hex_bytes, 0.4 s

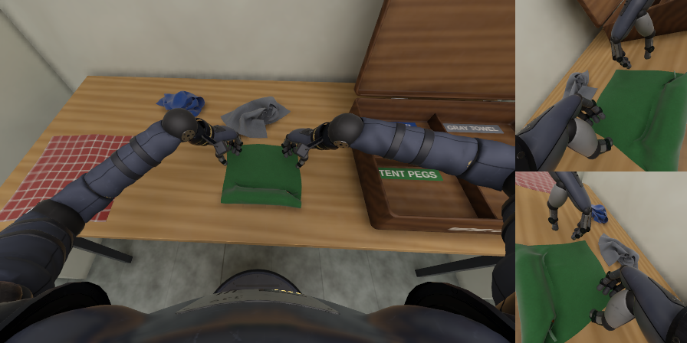R 110 533 379, -5 100 -7, -54 3 84, 36, tips 15 21 125, 21 72 126, 4 72 126, -13 73 122, -28 74 110. L -84 532 388, 5 100 -8, -61 -3 -79, 36, tips 15 -21 124, 21 -72 125, 4 -72 125, -13 -73 121, -28 -74 109. Base. Head 0 58. Camera 621, 0 85 53, 100 0 0

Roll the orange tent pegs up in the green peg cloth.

75A83E7BD7C16FB6139F280080080080080080080080080080080080080080080075C7CC7C58367009EDA0E800800800800800800800800800800800800800800800800800800800800
